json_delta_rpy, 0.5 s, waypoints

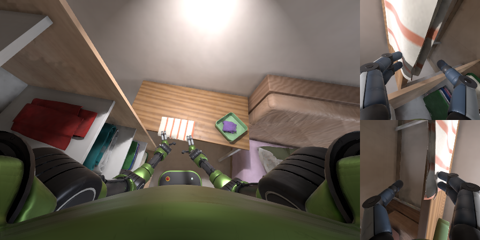R 422 -78 757, 85 16 -50, 49 9 87, 70, tips 0 -43 145, 12 44 146, -12 44 146. L 463 133 757, 85 16 -50, -49 -9 -87, 71, tips 0 44 146, 12 -43 146, -12 -44 147. Base. Head 0 63. Camera 95 0 1792, 45 0 -89, 0 -100 0

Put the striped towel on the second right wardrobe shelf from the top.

{"right": {"position": {"x": 0.8, "y": 2.4, "z": 17.0}, "rotation": {"roll": -0.4, "pitch": 0.4, "yaw": -0.5}, "grip": 0.43, "thumb": {"thumb_x": 0.0, "thumb_y": 8.3, "thumb_z": 0.0}, "index": {"index_x": 0.0, "index_y": -8.7, "index_z": 0.0}, "middle": {"middle_x": 0.0, "middle_y": -8.0, "middle_z": 0.0}}, "left": {"position": {"x": 1.5, "y": 3.1, "z": 16.0}, "rotation": {"roll": 0.5, "pitch": 0.4, "yaw": 0.0}, "grip": 0.43, "thumb": {"thumb_x": 0.0, "thumb_y": -9.2, "thumb_z": 0.0}, "index": {"index_x": 0.0, "index_y": 9.1, "index_z": 0.3}, "middle": {"middle_x": 0.0, "middle_y": 9.1, "middle_z": 0.0}}}
